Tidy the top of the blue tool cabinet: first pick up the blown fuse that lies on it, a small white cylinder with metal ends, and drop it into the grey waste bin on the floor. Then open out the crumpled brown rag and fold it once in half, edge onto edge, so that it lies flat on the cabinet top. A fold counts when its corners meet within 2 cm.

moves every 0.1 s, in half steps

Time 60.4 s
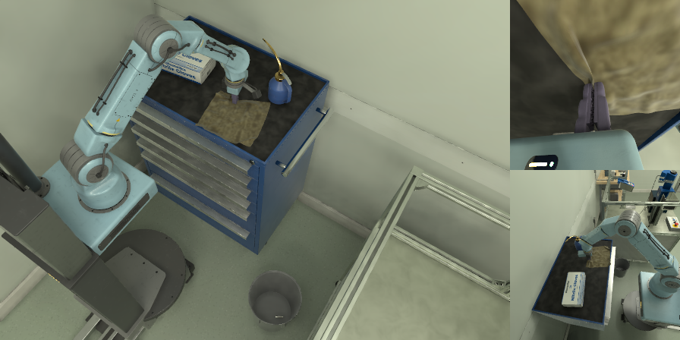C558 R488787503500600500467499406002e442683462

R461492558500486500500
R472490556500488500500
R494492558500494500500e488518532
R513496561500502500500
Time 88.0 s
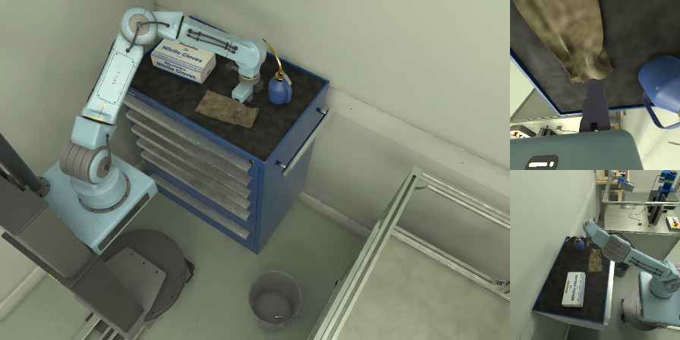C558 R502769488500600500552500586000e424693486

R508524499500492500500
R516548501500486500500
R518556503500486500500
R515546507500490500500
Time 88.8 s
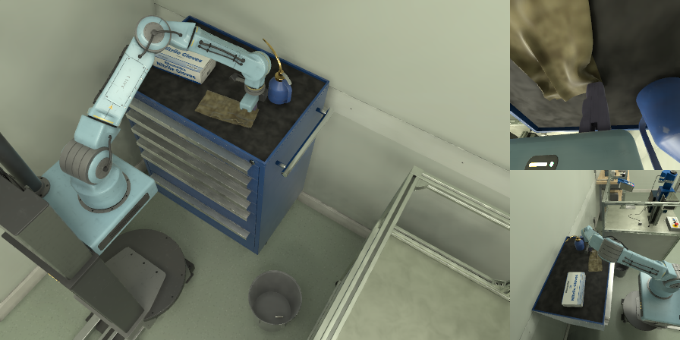C558 R507785492500600500542500591000e431702489

R504516511e502520511
R502516513
R502510509
R502504502
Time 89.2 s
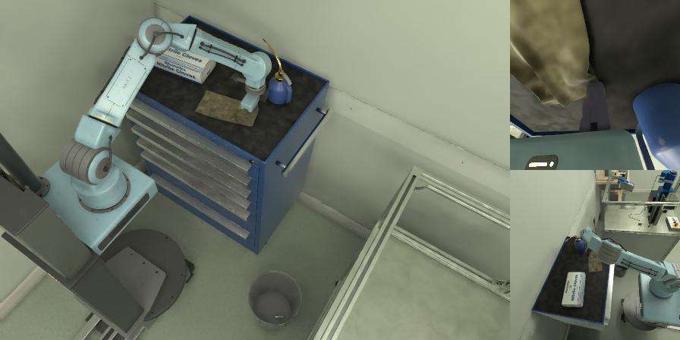C558 R507787494500600500543500591000e432706490

hold
hold
R498474502
R493444507500500500514
R478426518502500502507
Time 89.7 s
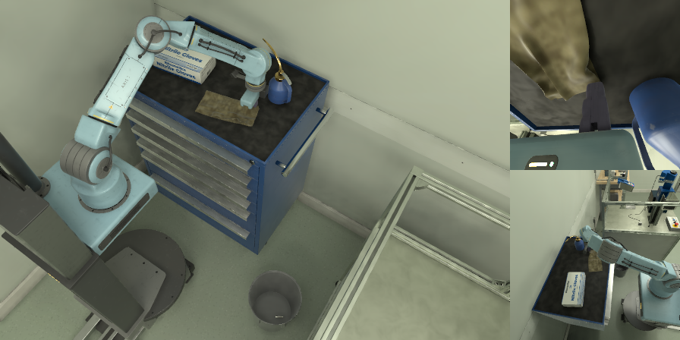C558 R507781494500600500543500591000e430702489

R463426534503500507511
R452428552504500509500
R444432561504500509510
R439434564504500511500e459472501
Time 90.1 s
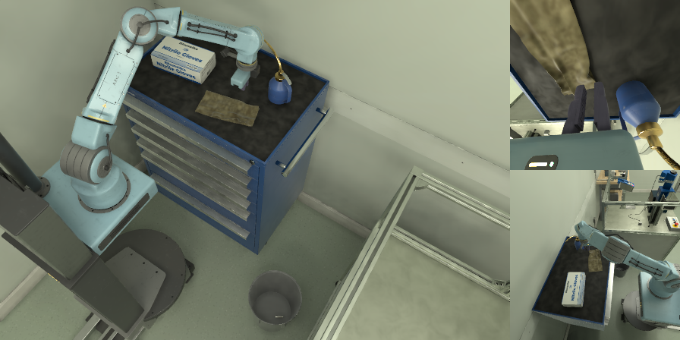C558 R496765504494600503543500590016e422693487

R439436564504500511507e464476499
R440436562506500511500e469476494
R440434562506500511508e473478493
R442434563506500511500e477480494
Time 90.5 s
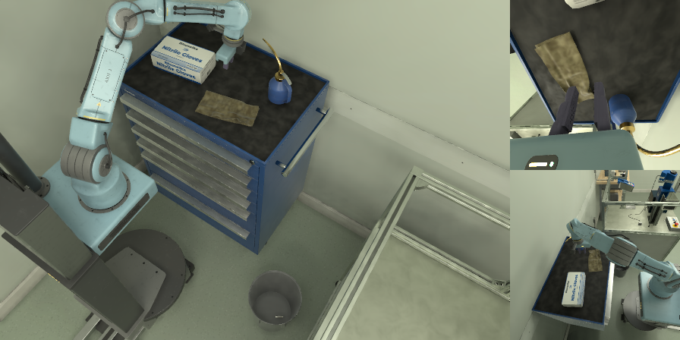C558 R483751518486599507543500590030e414688486

R444438559506500511500
R465462536
R490488512
hold
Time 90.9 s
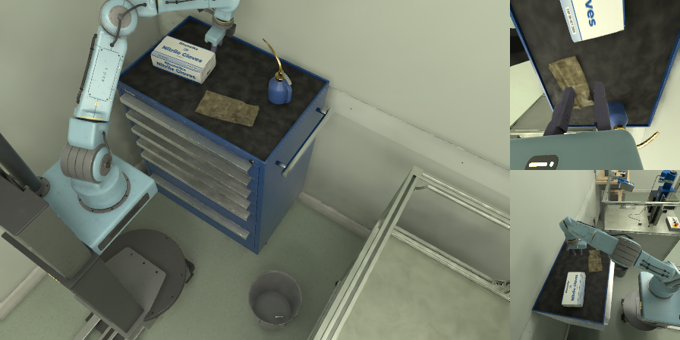C558 R475742526482598509543500590031e412686485

hold
hold
hold
hold
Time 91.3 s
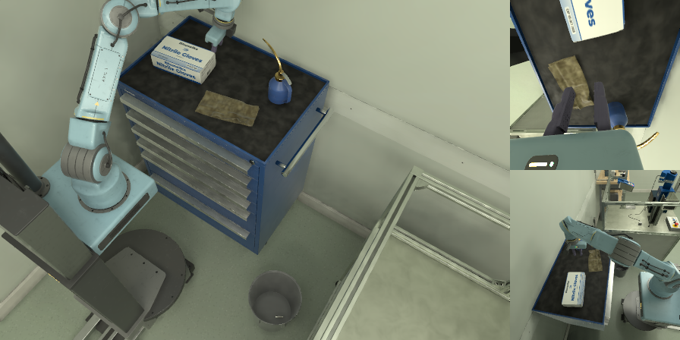C558 R475742526481598509543500590031e412686485

hold
hold
hold
hold
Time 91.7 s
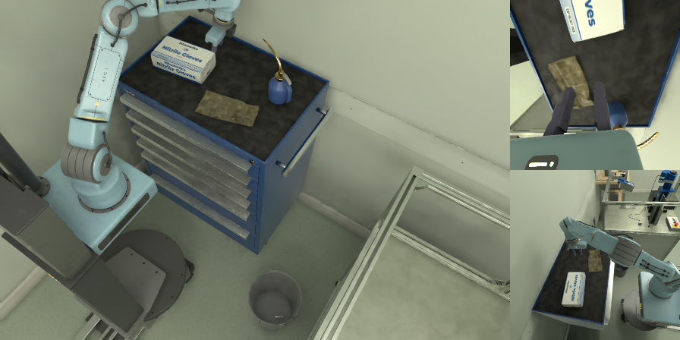C558 R475742526481598509543500590031e412686485

done
